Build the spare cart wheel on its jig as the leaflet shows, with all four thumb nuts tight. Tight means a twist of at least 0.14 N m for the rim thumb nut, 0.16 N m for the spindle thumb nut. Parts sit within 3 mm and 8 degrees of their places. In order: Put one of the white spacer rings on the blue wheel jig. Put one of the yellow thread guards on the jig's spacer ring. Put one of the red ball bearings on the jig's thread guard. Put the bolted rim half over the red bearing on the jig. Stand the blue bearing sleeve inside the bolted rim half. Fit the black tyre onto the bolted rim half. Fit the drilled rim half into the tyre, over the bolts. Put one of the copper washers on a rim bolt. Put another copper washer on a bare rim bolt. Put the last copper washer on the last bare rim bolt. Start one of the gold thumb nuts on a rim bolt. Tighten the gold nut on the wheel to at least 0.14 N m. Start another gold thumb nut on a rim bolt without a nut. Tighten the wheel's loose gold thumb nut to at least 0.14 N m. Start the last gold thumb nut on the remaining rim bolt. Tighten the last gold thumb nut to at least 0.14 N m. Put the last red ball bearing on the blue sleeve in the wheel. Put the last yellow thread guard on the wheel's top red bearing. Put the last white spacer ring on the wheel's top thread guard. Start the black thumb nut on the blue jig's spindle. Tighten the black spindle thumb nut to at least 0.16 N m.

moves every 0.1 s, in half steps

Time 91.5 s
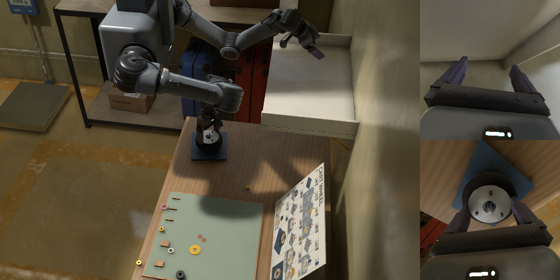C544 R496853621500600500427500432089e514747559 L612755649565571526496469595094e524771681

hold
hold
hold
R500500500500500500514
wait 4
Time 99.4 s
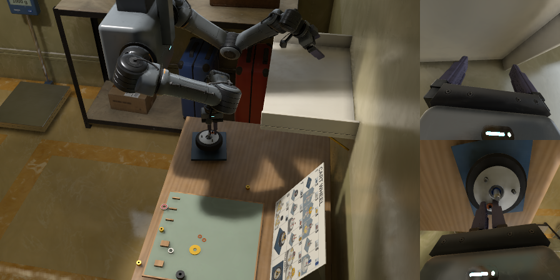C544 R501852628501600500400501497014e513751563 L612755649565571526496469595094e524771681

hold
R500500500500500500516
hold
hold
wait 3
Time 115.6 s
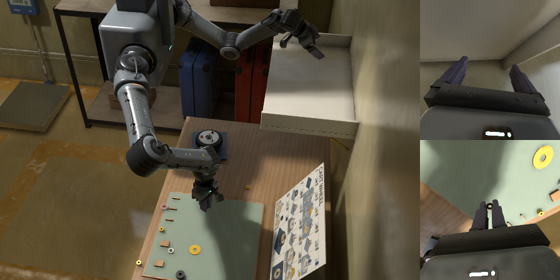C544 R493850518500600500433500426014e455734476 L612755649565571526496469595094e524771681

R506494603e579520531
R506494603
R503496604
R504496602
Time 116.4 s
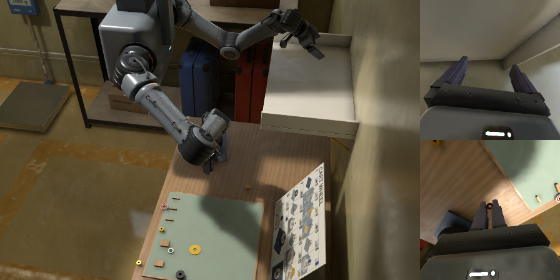C544 R496847567500600500433500426014e491747500 L612755649565571526496469595094e524771681

R504494602e564526593
R504494602e559518597
R504494602e561500607
R504496602e556492612
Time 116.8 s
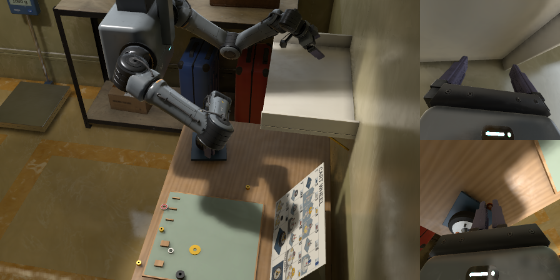C544 R497846587500600500433500426014e505750521 L612755649565571526496469595094e524771681

R505496600e547484611
R503494592e532488601
R505494580e517498582
R504496556e510498558
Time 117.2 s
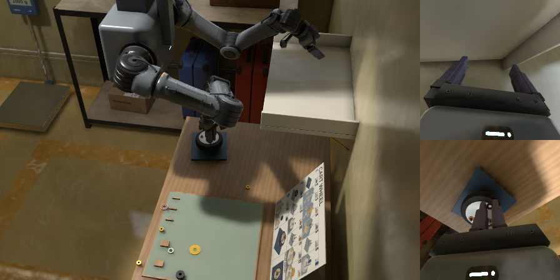C544 R499845608500600500433500426014e513748543 L612755649565571526496469595094e524771681

R501498532e508492536
R500500513e505492516
R500500504
hold
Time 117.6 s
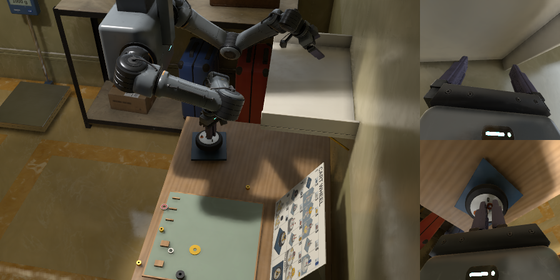C544 R499845614500600500433500426014e514747549 L612755649565571526496469595094e524771681

hold
R505512498
R510524498
R506526501
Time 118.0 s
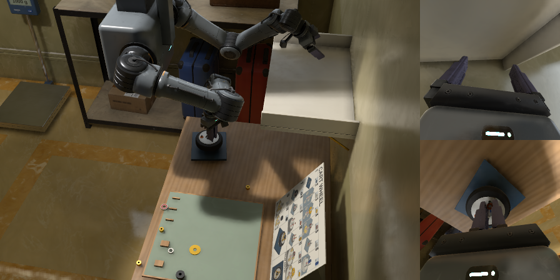C544 R501848614500600500433500426014e514748549 L612755649565571526496469595094e524771681

R502522501
R500520500
R500516500
R500510500
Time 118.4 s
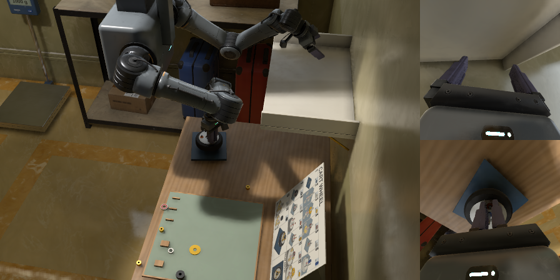C544 R500852614500600500433500426014e513751549 L612755649565571526496469595094e524771681

hold
hold
hold
R500500500500500500518
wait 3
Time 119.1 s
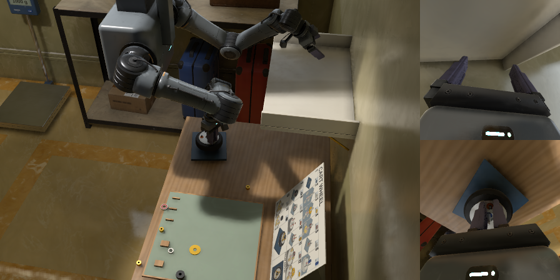C544 R501852614500600500433500426025e513751549 L612755649565571526496469595094e524771681

hold
hold
R500488500
R500470500
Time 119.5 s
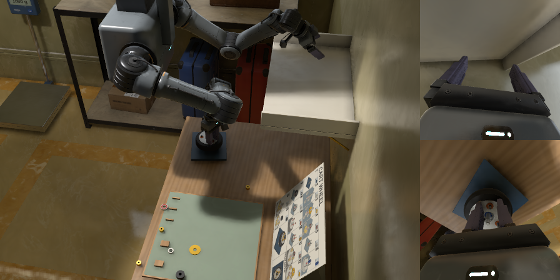C544 R500851614500600500433500426032e513750549 L612755649565571526496469595094e524771681

R504458493500494500500
R511456483499486497500
R524468459498480495500
R541488431497476494500
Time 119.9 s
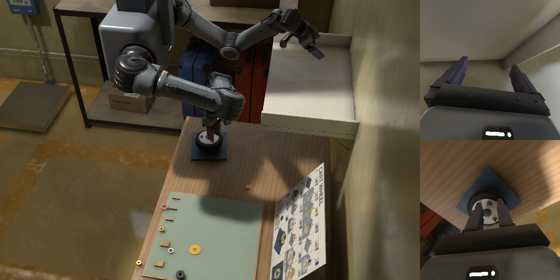C544 R503843610502600500440501420032e515744544 L612755649565571526496469595094e524771681

R552506412496476495500
R554518408497478496500
R554522408498478495500e483476425
R552524407498478495500e481476433
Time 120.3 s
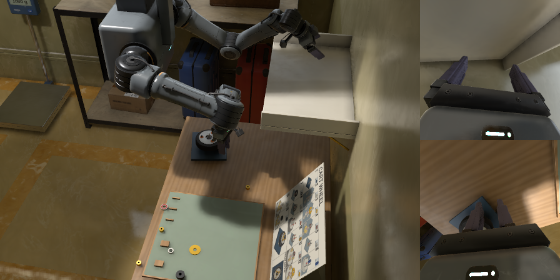C544 R514846590506600498455501410032e512738528 L612755649565571526496469595094e524771681

R554524408498478495500
R554526408497476496500
R551522414497476496500
R550520420498480495500e471498448
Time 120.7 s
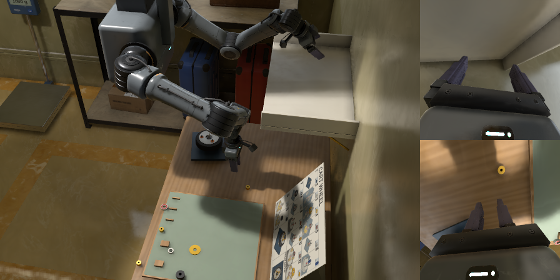C544 R526851570510599498472500404032e507735515 L612755649565571526496469595094e524771681

R539518435498484495500e470510454
R524512456497488496500
R514506478499492497500
hold
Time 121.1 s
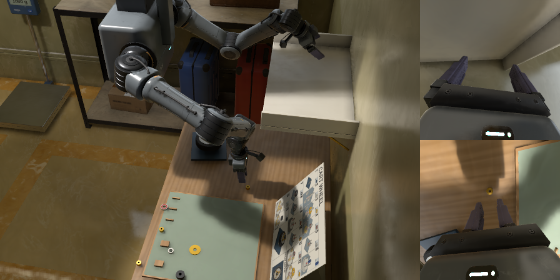C544 R532854559513599497481500402032e502736508 L612755649565571526496469595094e524771681

R501500498
hold
hold
R502518501
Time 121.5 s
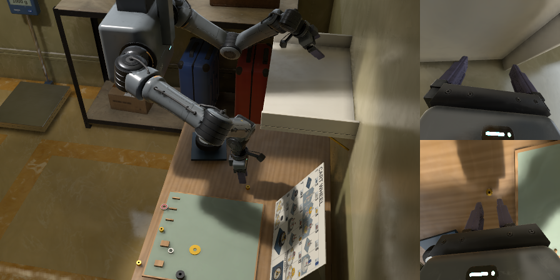C544 R532854559513599498482500402032e502736508 L612755649565571526496469595094e524771681

R503536499
R505544498
R513544498
R521532495
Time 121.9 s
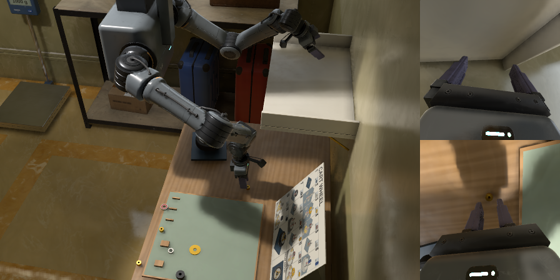C544 R534863558513599498482500402032e502742511 L612755649565571526496469595094e524771681

R522516496
R515514497
R504516500e496516503
R500510500e494514499
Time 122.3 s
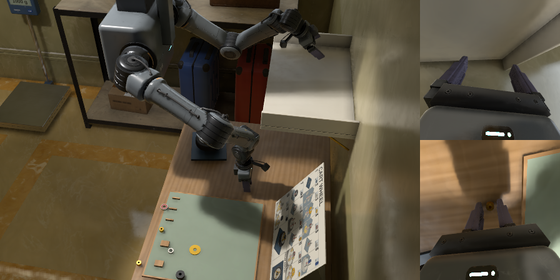C544 R537867558513599498482500402032e503745513 L612755649565571526496469595094e524771681

hold
hold
hold
R497500501500502500476
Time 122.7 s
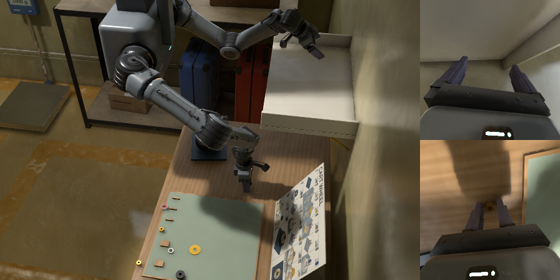C544 R537867558513599498482500402032e502745513 L612755649565571526496469595094e524771681

R500500500
hold
hold
hold
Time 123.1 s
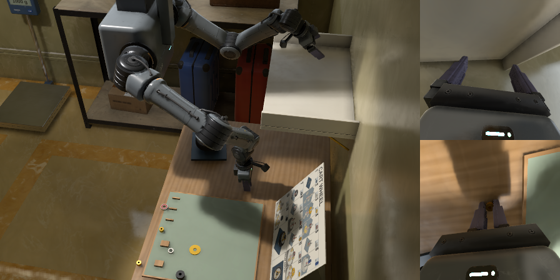C544 R537867558513599497481500402017e502745513 L612755649565571526496469595094e524771681

hold
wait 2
R500498500
R500490500
R496480500
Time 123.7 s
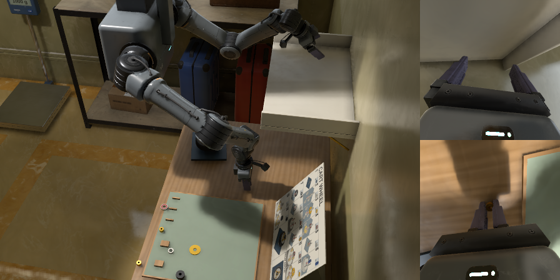C544 R537865558513599497481500402017e502745512 L612755649565571526496469595094e524771681

R480484503
R464492512
R448496533
R444498549
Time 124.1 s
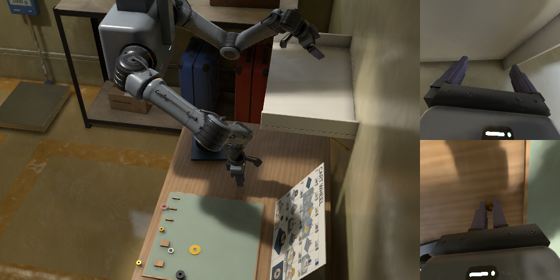C544 R528863563513599497481500402017e501744511 L612755648565571526496469595094e524771681

R449498550
R462498541
R479504523
R490512510e505506512
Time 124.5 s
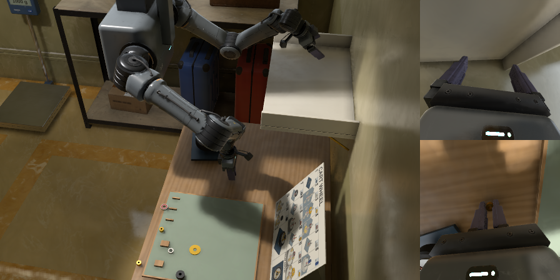C544 R521864570513599497481500402017e502747514 L612755649565571526496469595094e524771681

R496516503
R500516500
hold
hold
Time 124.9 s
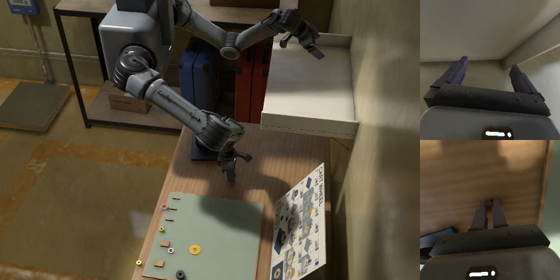C544 R521867570513599497481500402017e502749515 L612755649565571526496469595094e524771681

hold
R500502500500498500515
R500502500
R500500500500500500500
hold
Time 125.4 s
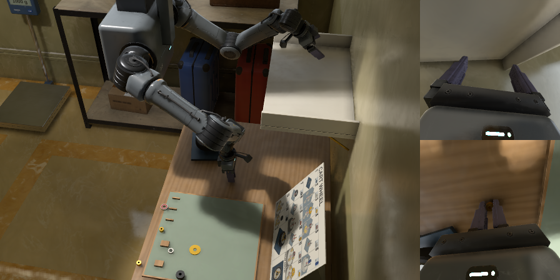C544 R521867570513599497481500402017e502749515 L612755649565571526496469595094e524771681

hold
hold
hold
hold
R500496500501500503500
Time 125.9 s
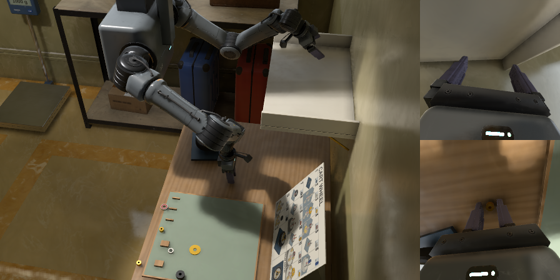C544 R521867570513599498481500402032e502749515 L612755649565571526496469595094e524771681

R500490500502500508500
R500484500502500513500
R500480500502500517500
R499488502503500515500
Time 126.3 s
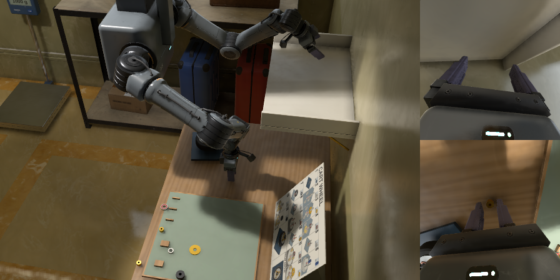C544 R521863571503600500481500402032e503746515 L612755649565571526496469595094e524771681

R500504500
R498516499500500504500
R497522501
R502518501
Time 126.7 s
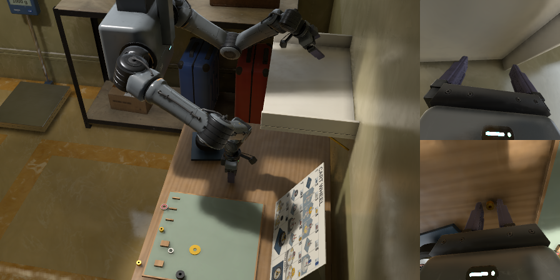C544 R520867571500600500481500402032e503748516 L612755649565571526496469595094e524771681

hold
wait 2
R500500500500500500477
R499500497
hold
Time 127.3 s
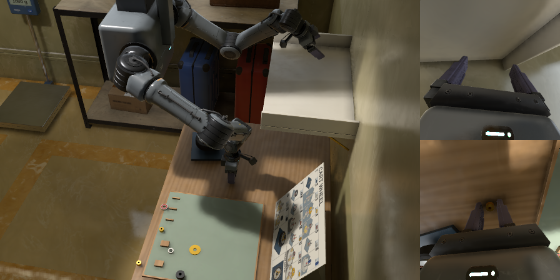C544 R521867570500600500481500402032e503749517 L612755649565571526496469595094e524771681

hold
hold
hold
hold
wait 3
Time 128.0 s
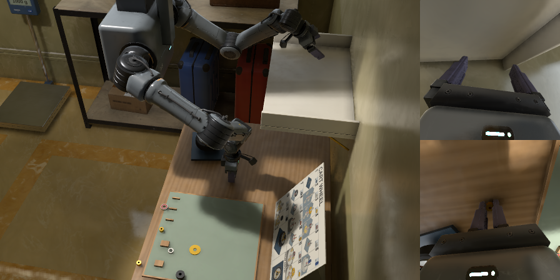C544 R521867570500600500481500402017e503749517 L612755649565571526496469595094e524771681

R500492500
R500474500500502500500
R497452510500512500500
R489432526500524500500
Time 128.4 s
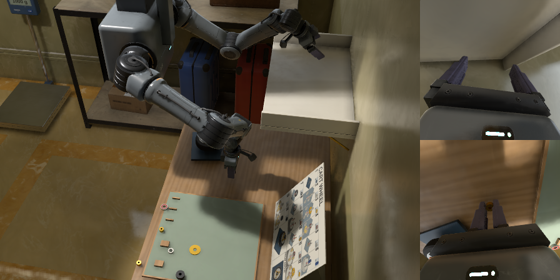C544 R520859572500600500475500403017e503746515 L612755648565571526496469595094e524771681

R478430545500528500500e514474508
R468442564500528500500
R460458579499526502500
R456472587499524502500
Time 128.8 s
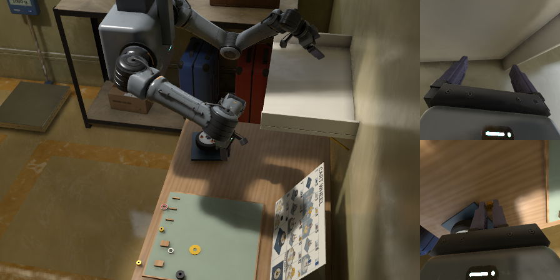C544 R513848587500600500455500411017e507743520 L612755649565571526496469595094e524771681

R455480589500524500500
R455486589500524500500
R457488586500522500500e521510584
R460488579500520500500e523492589
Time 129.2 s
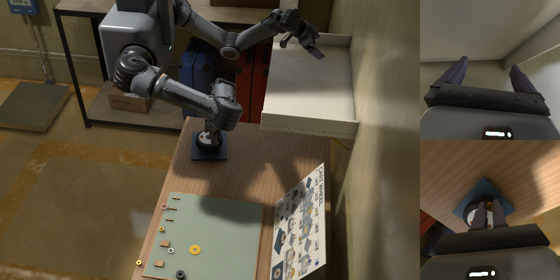C544 R503844606500600500440500420017e512747537 L612755649565571526496469595094e524771681

R469490563500516500500e516490572
R478494541499512502500e509494548
R489498521e505496525
R496498507500502500500e502496508
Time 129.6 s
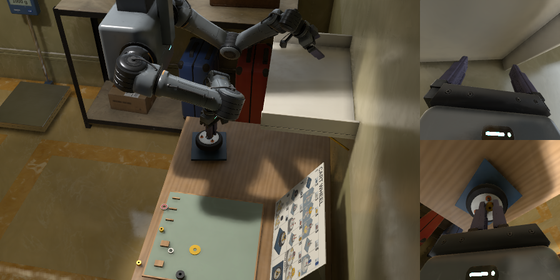C544 R499843614500600500435500424017e515746548 L612755649565571526496469595094e524771681

Re502496501
hold
hold
R502510501
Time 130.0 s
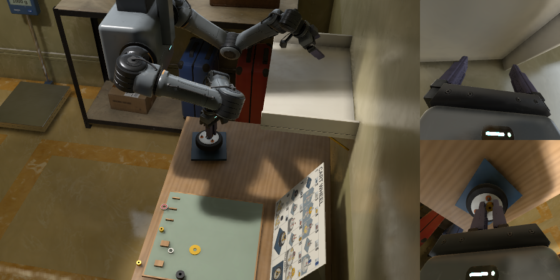C544 R499843614500600500435500424017e515745549 L612755649565571526496469595094e524771681

R504520500
R504522500
R504520500
R502518501
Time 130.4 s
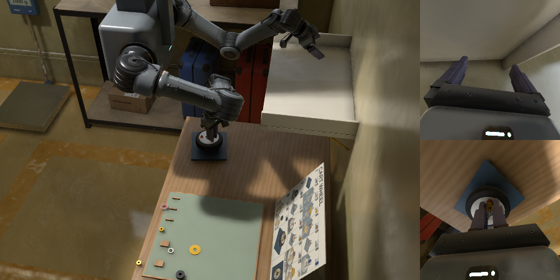C544 R500848614500600500435500424017e514748549 L612755649565571526496469595094e524771681

R500512500
R500506500
hold
hold
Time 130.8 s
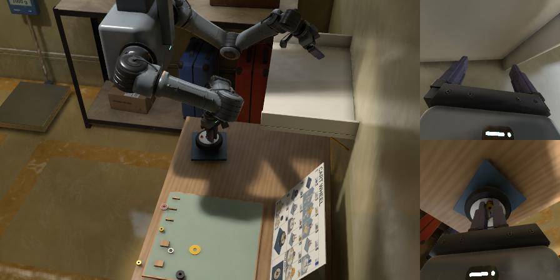C544 R500849614500600500435500424017e514749549 L612755649565571526496469595094e524771681

hold
R500502500501516498500
R500504500501536498500
R500504500500560500500
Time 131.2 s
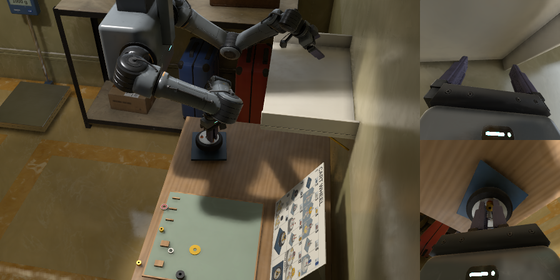C544 R500849614500600500422500438017e513750548 L612755648565571526496469595094e524771681

R500504500500582500500
R500504500500590500500e492516494
R500504500500592500500e500500500
R500504500500592500500e500500500
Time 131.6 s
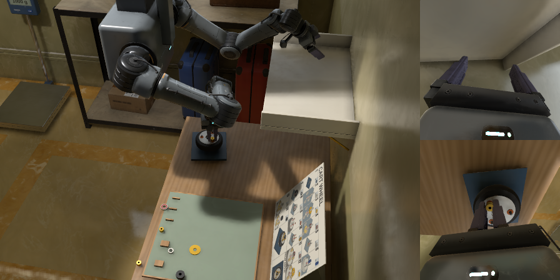C544 R500850614500600500400500501017e512753547 L612755649565571526496469595094e524771681

R500502500501592498500e500500500
R500502500501592498500e497506496
R500504500500592500500e500500500
R500504500500592500500e498504499
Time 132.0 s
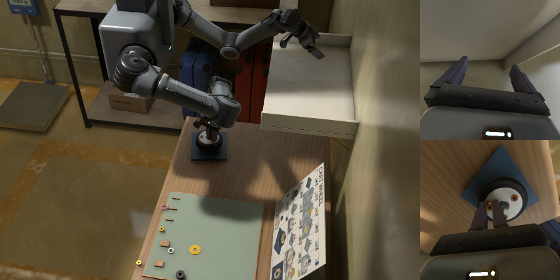C544 R500850614500600500419500558016e511753547 L612755649565571526496469595094e524771681

R500502500500590500500
R500502500500582500500
R500502500500570500500
R500502500500542500500
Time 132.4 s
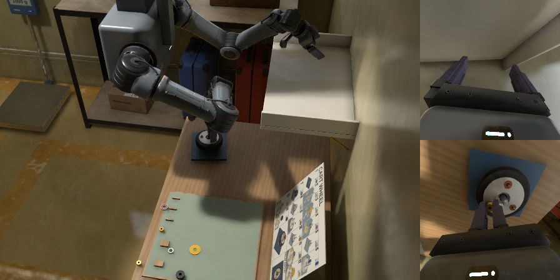C544 R500850614500600500470500595016e509758546 L612755649565571526496469595094e524771681

hold
hold
R500502500500500500515
R500502500500500500508
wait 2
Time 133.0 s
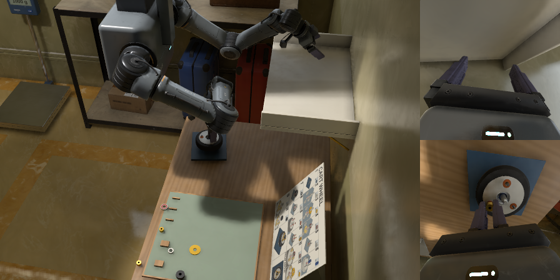C544 R500850614500600500473500596019e509758545 L612755649565571526496469595094e524771681

hold
hold
R500498500e504492500
R500482500e514472503
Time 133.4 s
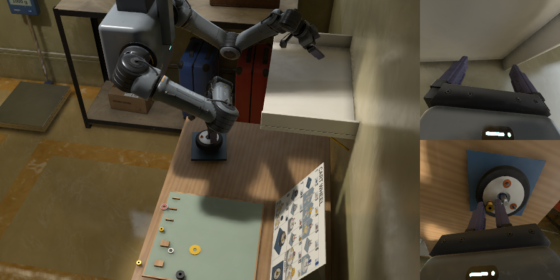C544 R500849614500600500473500596024e509758546 L612755649565571526496469595094e524771681

R500466500500492500500e522456505
R500476500500454500500e520456509
R498492499500414500500e517464511
R499498502500394500500e514468512
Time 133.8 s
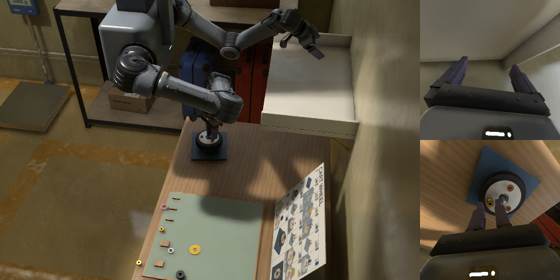C544 R500845614500600500434500575025e513749547 L612755649565571526496469595094e524771681

R500500500500392500500
R500500500500392500500
R500500500500392500500
R500500500500392500500
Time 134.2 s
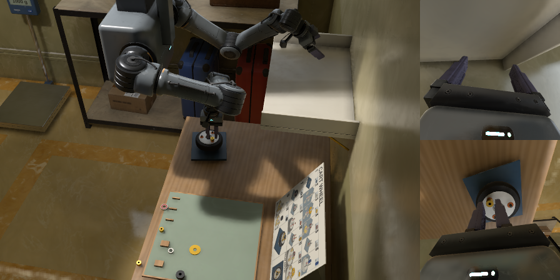C544 R500845614500600500400500502025e516743550 L612755649565571526496469595094e524771681

R500500500500392500500
R500500500500392500500
R500500500500392500500
R500500500498392499500e508462527
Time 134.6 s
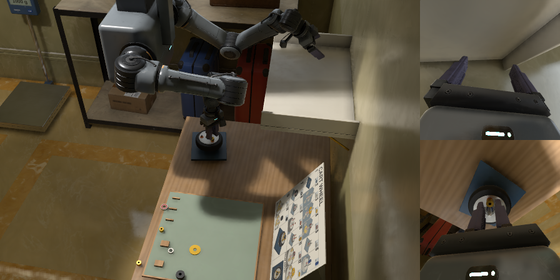C544 R500845614500600500431500427025e518736554 L612755649565571526496469595094e524771681

R500500500500392500500
R500500500500392500500e503478515
R501500498500392500500e501496503
R500498500500392500500e500502496
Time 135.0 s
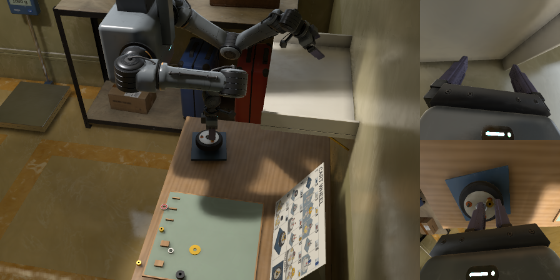C544 R500845614500600500507500400025e519731558 L612755649565571526496469595094e524771681

R500498500500392500500e500498500
R500500500500392500500e499504497
R500502500500390500500e500500500
R500500500500390500500e500500500
